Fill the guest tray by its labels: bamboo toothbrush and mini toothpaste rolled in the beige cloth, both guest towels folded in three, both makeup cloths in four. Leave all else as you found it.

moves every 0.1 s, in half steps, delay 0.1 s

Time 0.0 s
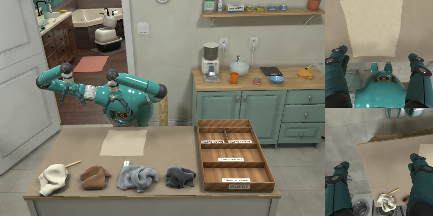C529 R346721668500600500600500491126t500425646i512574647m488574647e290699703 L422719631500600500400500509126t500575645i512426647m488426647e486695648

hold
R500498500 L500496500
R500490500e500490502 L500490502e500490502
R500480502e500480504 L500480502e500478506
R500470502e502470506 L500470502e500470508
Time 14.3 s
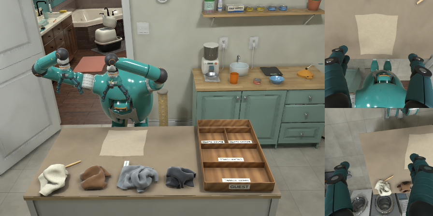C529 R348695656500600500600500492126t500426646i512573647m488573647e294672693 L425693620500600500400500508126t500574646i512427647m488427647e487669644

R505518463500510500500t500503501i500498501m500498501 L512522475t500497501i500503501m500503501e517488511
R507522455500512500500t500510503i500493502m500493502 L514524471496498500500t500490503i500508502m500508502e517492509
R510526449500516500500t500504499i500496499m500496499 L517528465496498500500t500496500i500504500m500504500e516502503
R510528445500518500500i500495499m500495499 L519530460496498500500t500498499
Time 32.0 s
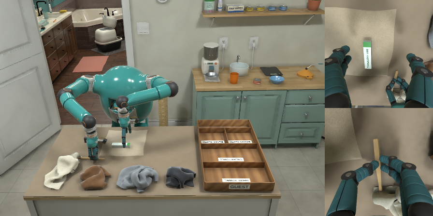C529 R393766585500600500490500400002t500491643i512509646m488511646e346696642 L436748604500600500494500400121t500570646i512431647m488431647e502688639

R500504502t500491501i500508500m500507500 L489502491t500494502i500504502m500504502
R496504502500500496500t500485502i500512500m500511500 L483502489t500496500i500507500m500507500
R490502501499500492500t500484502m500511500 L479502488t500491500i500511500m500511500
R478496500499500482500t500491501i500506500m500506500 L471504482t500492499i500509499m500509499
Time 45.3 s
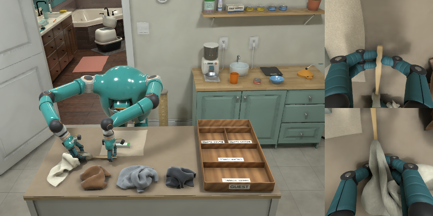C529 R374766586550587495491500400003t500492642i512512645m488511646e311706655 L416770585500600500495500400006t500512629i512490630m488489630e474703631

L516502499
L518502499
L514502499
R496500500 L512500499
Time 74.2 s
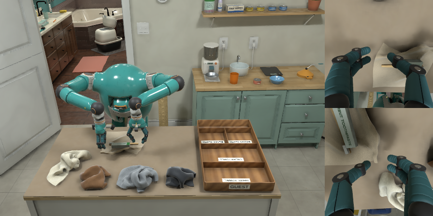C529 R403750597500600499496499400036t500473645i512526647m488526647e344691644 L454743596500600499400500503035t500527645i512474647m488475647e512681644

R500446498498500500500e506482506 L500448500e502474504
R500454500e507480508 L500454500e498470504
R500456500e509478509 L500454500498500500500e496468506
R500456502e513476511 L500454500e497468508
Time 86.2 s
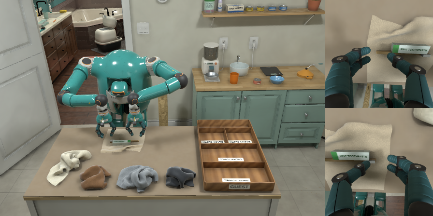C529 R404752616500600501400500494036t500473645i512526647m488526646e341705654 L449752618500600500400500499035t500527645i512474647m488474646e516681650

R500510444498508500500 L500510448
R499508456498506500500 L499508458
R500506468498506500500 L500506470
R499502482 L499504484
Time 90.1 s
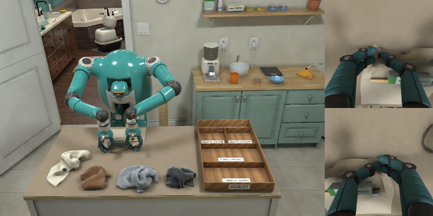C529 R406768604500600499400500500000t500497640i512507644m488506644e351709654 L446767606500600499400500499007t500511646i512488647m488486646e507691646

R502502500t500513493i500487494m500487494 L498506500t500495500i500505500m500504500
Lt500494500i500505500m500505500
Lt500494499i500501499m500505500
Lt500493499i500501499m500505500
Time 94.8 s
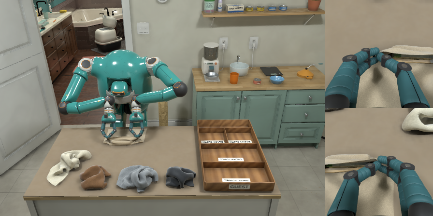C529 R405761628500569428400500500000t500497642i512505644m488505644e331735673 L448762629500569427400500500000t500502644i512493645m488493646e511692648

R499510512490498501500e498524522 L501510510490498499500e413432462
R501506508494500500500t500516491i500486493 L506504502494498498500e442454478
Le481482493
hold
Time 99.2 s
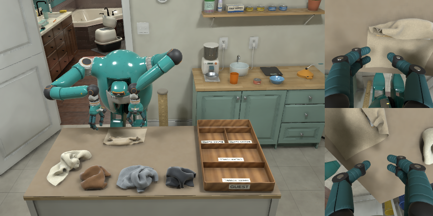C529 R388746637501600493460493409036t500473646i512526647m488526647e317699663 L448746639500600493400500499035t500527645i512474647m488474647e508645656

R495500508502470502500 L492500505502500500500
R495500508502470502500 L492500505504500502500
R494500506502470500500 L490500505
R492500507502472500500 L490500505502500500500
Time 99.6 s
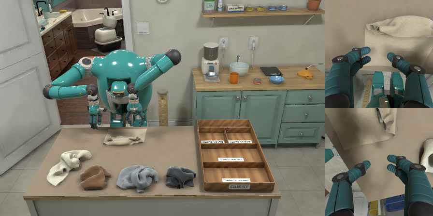C529 R387746638501600494479494402036t500473646i512526647m488526647e316699663 L447746639500600495400500499035t500527645i512474647m488474647e507646655

R493500509502472502500 L490500505502500500500
R495500508502470502500 L490500505502500500500
R496500506502470502500 L490500507502500500500
R494500506502470502500 L490500507502500500500
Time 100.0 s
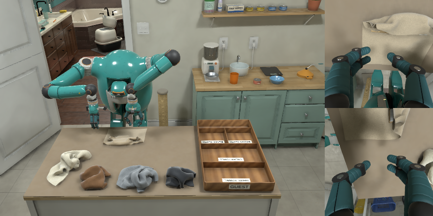C529 R386746640501600496501496400036t500473646i512526647m488526647e314698664 L445746641500600497400500499035t500527645i512474647m488474647e506646654

R495500508502470502500 L490500505502500500500
R495500508502470502500 L490500505502500500500
R496500506502472502500e496490500 L492500505
R498500506502472500500 L492500505
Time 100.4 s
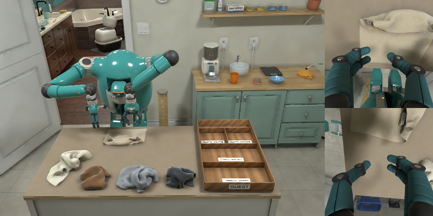C529 R385746642501600498524497403036t500473646i512526647m488526647e313697665 L443746642500600498400500499035t500527645i512474647m488474647e504646654

R498500506502472500500 L492500505502500500500
R496500506502472502500 L492500507
R498500506502472502500 L492500507
R498500506502472500500 L492500505
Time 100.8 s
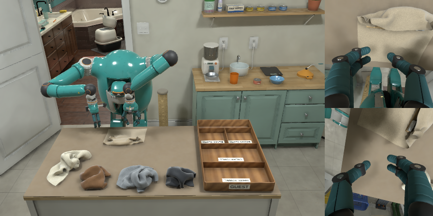C529 R384746643501600499545499411036t500473646i512526647m488526647e313696665 L441746643500600499400500499035t500527645i512474647m488474647e502646653

R498500506500470500500 L494500504
R499500508500468500500 L494500504500502500500
R499500508500468500500 L494500506
R498500506500468500500 L494500506
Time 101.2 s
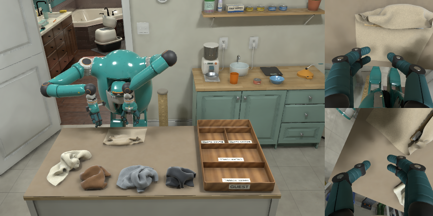C529 R384746645501600500564500423036t500473646i512526647m488526647e312696665 L439746644500600499400500500035t500527645i512474647m488474647e501646653

R498500506500468500500 L494500506
R499500508500468500500 L494500506500502500500
R501500508500466500500 L494500506
R501500508500468500500 L494500506
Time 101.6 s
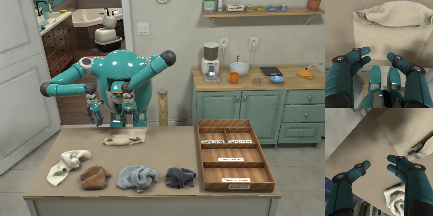C529 R384746647501600500583499444036t500473646i512526647m488526647e311695666 L438746646500600499400500501035t500527645i512474647m488474647e499645652

R498500506500468500500 L494500506
R498500506500470500500 L494500506500502502500
R500500506500472500500 L496500504
R500500506500474500500 L496500504
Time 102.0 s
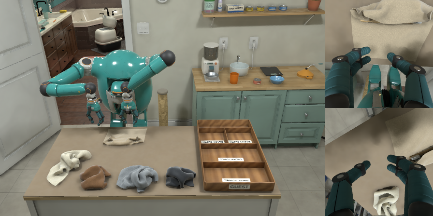C529 R383746648501600500593499463036t500473646i512526647m488526647e311695666 L437746647500600499400500502035t500527645i512474647m488474647e499645652

R500500506500474500500 L496500504
R498500504500476500500 L496500504
R498500504500480500500 L496500504
R500500504500484500500 L496500504
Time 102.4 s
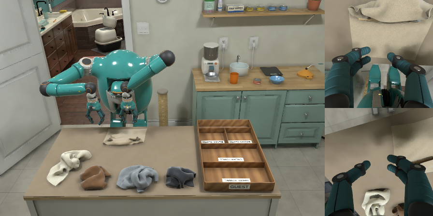C529 R383746649501600500599499484036t500473646i512526647m488526647e310695666 L436746648499600499400499502035t500527645i512474647m488474647e498645652

R500500502500486500500 L498500502500502500500
R500500502500490500500 L498500502
R500500502500494500500
hold
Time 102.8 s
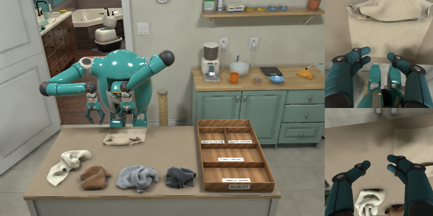C529 R383746650501600500600499493036t500473646i512526647m488526647e310695666 L436746649499600499400499503035t500527645i512474647m488474647e498645652

hold
hold
B497505504
B493514511
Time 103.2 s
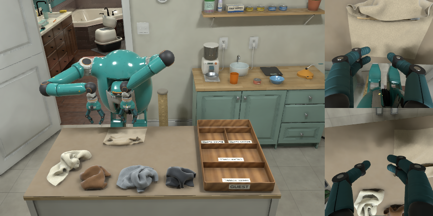C529 R384746650501600500600499494036t500473646i512526647m488526647e311695666 L436746649500600499400500502035t500527645i512474647m488474647e499645652

L504500502500500500500 B488521518
B486524520
B488522518
B492516513
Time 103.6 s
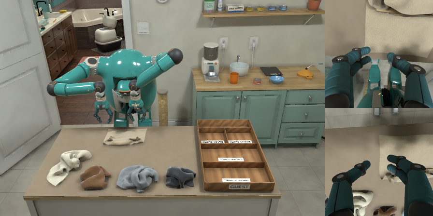C529 R400746653500600500600500500036t500473646i512526647m488526647e326695665 L452746655499600499400499497035t500527645i512474647m488474647e513645661

L496500498
hold
hold
hold
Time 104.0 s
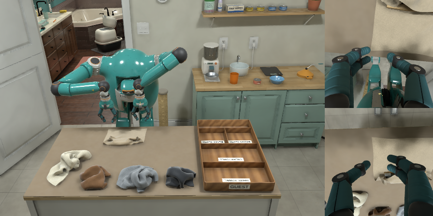C529 R402746653500600500600500501036t500473646i512526647m488526647e328695665 L454746656500600499400500496035t500527645i512474647m488474647e516645663

hold
hold
hold
hold
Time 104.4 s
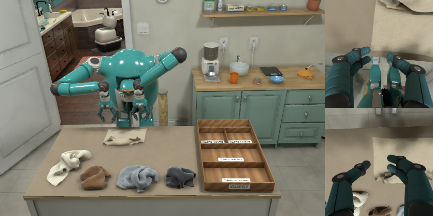C529 R402746654501600500600499501036t500473646i512526647m488526647e328695665 L454746656500600499400500496035t500527645i512474647m488474647e516645663

R502508502 L500508502
R504516506500502500500 L500516504
R504522510 L500524506500498500500
R504526512500502500500 L498530506
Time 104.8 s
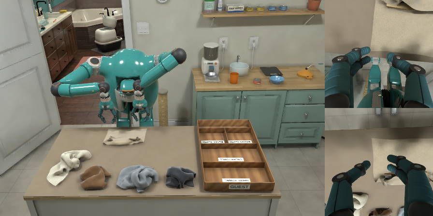C529 R403749655501600500600499500036t500473646i512526647m488526647e328697665 L454749657500600499400500495035t500527645i512474647m488474647e515647662

R504532514 L498534508500498500500
R504534514500502500500 L500534508500498500500
R504534516500504500500 L500534508502498500500
R504534516 L500534506500498500500
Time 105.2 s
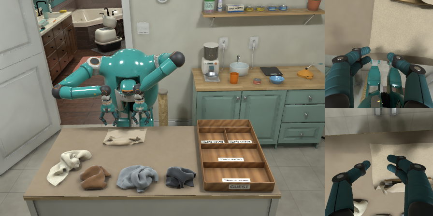C529 R403756658500600500600500498036t500473646i512526647m488526647e329701666 L454757658500600500400500494035t500527645i512474647m488474647e513652659

R504532514500502500500 L500532506500498500500
R504528512 L500528508500498500500e486512492
R502522510500502500500 L500524506
R502516506 L498516504500498500500
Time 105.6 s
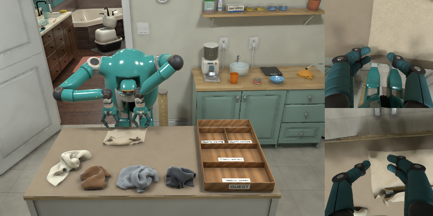C529 R404762660500600500600500497036t500473646i512526647m488526647e329705666 L454762660500600500400500493035t500527645i512474647m488474647e511654657

R502510504 L500510502
hold
hold
hold
R498506500 L500504500
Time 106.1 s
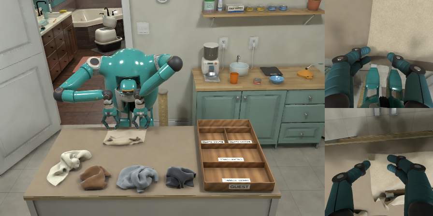C529 R404764661500600500600500496036t500473646i512526647m488526647e330706667 L454764660500600500400500492035t500527645i512474647m488474647e509656657

R498510500 L500508502
R498514500 L500512504
R500514500 L500514504
R500512500 L498512502
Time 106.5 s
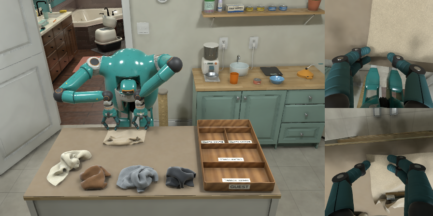C529 R404766661500600500600500496036t500473646i512526647m488526647e329707667 L454766661500600500400500492035t500527645i512474647m488474647e509657656

R500510500 L498508500
R500506500 L500504500
L500504500
hold
Ri500501500
Ri500501500 Li500501500
R502504500t500504499i500497500m500497500 L498504500t500495499i500504499m500504499
Rt500509498i500494499m500494499 L496504498t500490497i500508498m500508498
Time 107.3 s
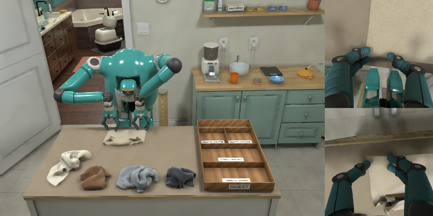C529 R404767661501600500600499496035t500473646i512525646m488525646e330708668 L454767661500600500400500492035t500527645i512474647m488474647e508658656

R504504500t500517495i500488497m500488497 L494504498t500482494i500514496m500514496
R504504500t500523491i500481494m500482494 L496502500t500478491i500518494m500518494
R504502500t500520491i500483494m500483494 L494500500t500482493i500516495m500516495
R504500500t500513495i500487496m500487496 L494500500t500489496i500511497m500511497
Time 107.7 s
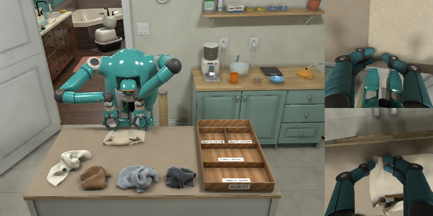C529 R405768661501600500600500496003t500492639i512511643m488512643e331709667 L453768661500600500400500492001t500507639i512489642m488489642e507659655

R504500500t500504500i500494499m500494499 L496500500t500496501i500505500m500505500
R504500500t500500503i500497501m500497501 L496500500t500513509i500492506m500492506
R504502500t500498503i500499502m500499502 L496500500t500511507i500492505m500492505
R504502500t500499502m500499501 L496500500t500510506i500495504m500495504
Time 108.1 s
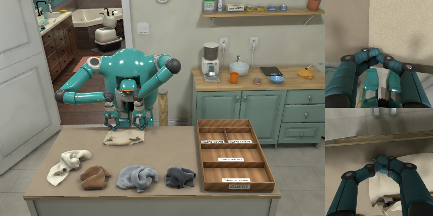C529 R406768661500600500600500496000t500498639i512504642m488505642e331709667 L451768661500600500400500492000t500507642i512491644m488491644e507659655

R504502500t500500501m500499501 L496502500t500501501i500499501m500499501
R506502500t500502501i500498500m500498500 L496502500t500500501i500501501m500501501
R506502500t500502500i500497500m500497500 L496504500t500496499i500504499m500504499
R504500500t500493504i500505503m500505503 L494504500t500489495i500509496m500509496
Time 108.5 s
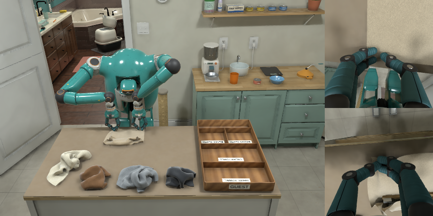C529 R407768661500600500600500496000t500497640i512505643m488505643e332709666 L451767661500600500400500492006t500511645i512488646m488489646e506659655

R504502500t500502500i500498500m500498500 L494504500t500481490i500515493m500515493
R506502500t500510495i500492496m500491496 L494502498t500481490i500515493m500515493
Rt500517491i500488494m500487494 Lt500486492i500512495
Lt500506505i500496504m500496504
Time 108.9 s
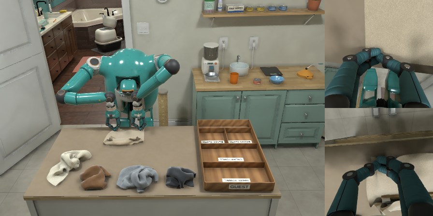C529 R408768661500600500600500496000t500496642i512503644m488504644e333709666 L450768660500600500400500492000t500502641i512496643m488496643e505660654

Ri500488495 Lt500505505i500498504m500498504
Rt500513493m500491496 Lt500503504i500500503m500499503
Lt500499502i500502501m500502501
Ri500488494m500490495 Lt500497501i500504501m500504501
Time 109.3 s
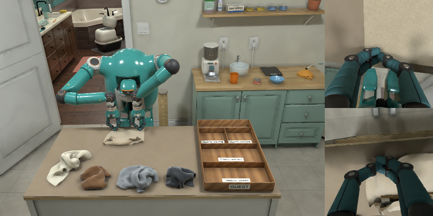C529 R408768661500600500600500496000t500500641i512502643m488501643e333709666 L449767660500600500400500492000t500505645i512495646m488495646e505659655

Rt500513492 Li500504500
Lt500491496i500508497m500507497
Lt500481489i500515492m500515492
Lt500475485i500520489m500519489
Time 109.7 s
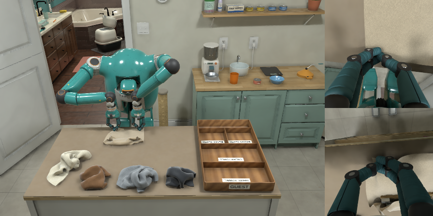C529 R408768661500600500600500496000t500500641i512502644m488500643e333709666 L449767660500600500400500492000t500503646i512497647m488498647e505659655

R500500500
R500494498 L500496498t500479486
R498484496m500490495 L502486496
R498476494t500513492 L502478494
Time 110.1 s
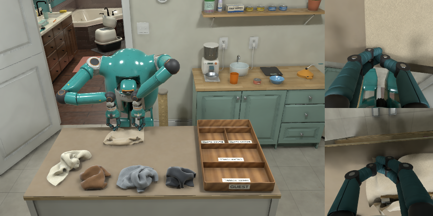C529 R408768661500600500600500496000t500500641i512502643m488500643e333709666 L450767660500600500400500492000t500500644i512499646m488499646e505659655

R500474492 L502474494t500480487
R500474492 L502474492
R498476490i500488494 L502474490t500506502i500497501m500497501e506478508
R498476486 L502474486500502500500
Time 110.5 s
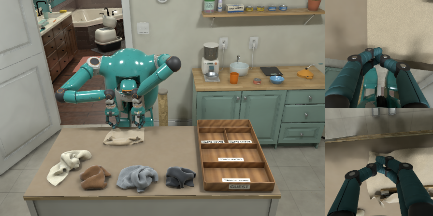C529 R408761659500600500600500496000t500500641i512502643m488500643e333705664 L450761658500600500400500492000t500500644i512499646m488499646e508654657

R500472482500498500500 L502474486i500497500
R500470480 L502470482500504500500t500502500
R498472480500498502500m500489495 L502472482
R498474480 L500474482500504500500t500498499i500502499m500502499
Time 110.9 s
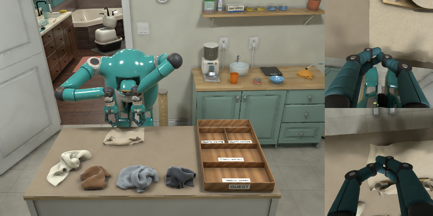C529 R408755655500600500600500497000t500500641i512502644m488500643e333701663 L450755655500600500400500494000t500503645i512496646m488497647e510651659

R500476482500498500500 L500478484500504500500t500492496i500507497m500506497
R500480484500496500500i500488494 L500482488500504500500t500491495i500508496m500507496
R500486488t500514492 L500486490t500493497i500506497m500505497
L500492494t500493496i500507497m500506497
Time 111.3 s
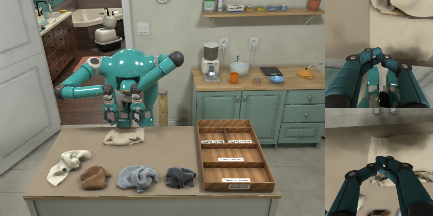C529 R407750652500600500600500499000t500500641i512501644m488500643e334699662 L450750652500600500400500497000t500502644i512498646m488498646e512649660

Lt500490495i500508496m500508496
Ri500487493m500489494 Lt500491495m500507496
R500500500 Lm500508496
hold
Lt500490495i500509496m500508496
hold
hold
Lt500492496i500507497m500507497
hold
Lt500493496m500506497
Lt500494497i500506497m500506497
hold
Lt500493496
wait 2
Lt500492496i500508497m500507497
Lt500491495i500508496m500508496
hold
Lt500493496i500507496m500506497
Lt500492496m500507497
Lt500491495i500508496m500508496
Lt500489495i500509496m500509496
Lt500490495
Lt500491495i500508496m500508496
Lt500496498i500504498m500504498
hold
Lt500494497i500505497m500505497
Li500506497m500506497
Lt500492496i500507497
Lt500491495i500508496m500508496
hold
Lt500492496i500507497m500507497
Lt500491495i500508496m500508496
R500504502t500512493i500489495m500490495 L500504502t500492496i500507497m500507497
